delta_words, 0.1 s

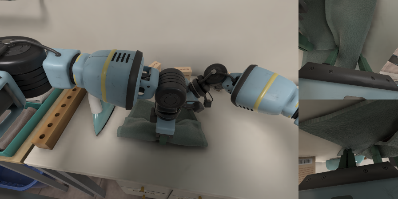R 64 440 352, -76 65 -7, 9 1 -100, 2. L 49 439 238, 0 100 0, -15 0 -99, 56. Base. Head 9 49. Camera 1282, 0 75 66, 100 0 0

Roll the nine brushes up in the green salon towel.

R down 6 tipright 1 open 1 L near 5 tipaway 0 close 1 B500500500 E501500
